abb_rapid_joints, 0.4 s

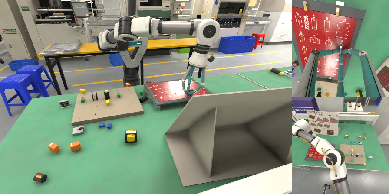R joints 132 -11 -102 53 116 -97 85, 714 143 28, -5 -11 -99, 92 -38 0, 2, tips 0 -9 199, 5 5 198, -5 4 198. Torso joints 114. Base. Camera 1265 -255 398, -81 26 -53, 30 95 0
MoveAbsJ [131.7,-11.4,-102.4,53.1,115.7,-96.6,84.6], vmax, fine, tool0;
g_MoveTo 2.2;
Set_thumb [0.0,-9.3,198.6];
Set_index [5.0,4.9,198.0];
Set_middle [-4.8,4.1,198.5];
Set_torso [114.4];
Set_base [0.0,0.0,0.0];

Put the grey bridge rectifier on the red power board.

MoveAbsJ [131.4,-11.3,-102.5,53.3,115.5,-96.3,84.7], vmax, fine, tool0;
g_MoveTo 0.0;
Set_thumb [0.0,-4.8,197.2];
Set_index [2.0,-1.1,196.0];
Set_middle [-2.6,1.9,197.4];
Set_base [0.0,0.1,0.0];
